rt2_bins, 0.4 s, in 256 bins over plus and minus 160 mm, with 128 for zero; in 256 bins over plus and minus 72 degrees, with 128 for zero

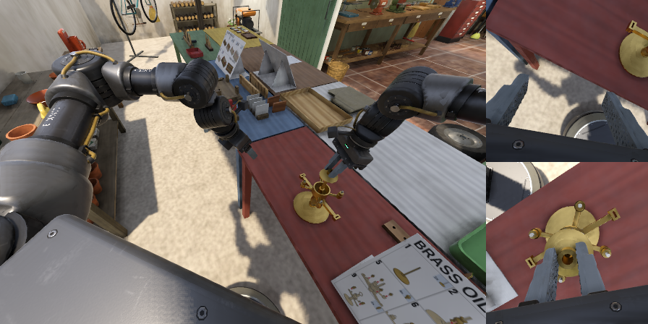R 568 -110 249, -12 23 -97, 89 45 0, 21. L 544 181 273, 42 -25 -87, -51 -86 0, 84. Base. Camera 124 28 710, 62 24 -75, 36 -93 0

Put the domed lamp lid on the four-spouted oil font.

0 128 128 121 128 128 128 255 128 128 128 128 128 128 61 128 128 128
